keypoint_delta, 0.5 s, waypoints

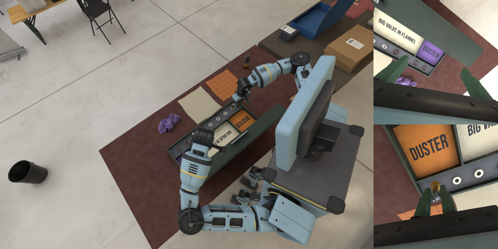R 272 1078 692, 1 100 0, -86 1 -51, 20. L 9 835 261, 0 100 0, -54 0 -84, 110. Base. Camera 2036, -8 89 45, 100 9 0

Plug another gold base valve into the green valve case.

R423556501493500500506500498 L500500500 B500500500
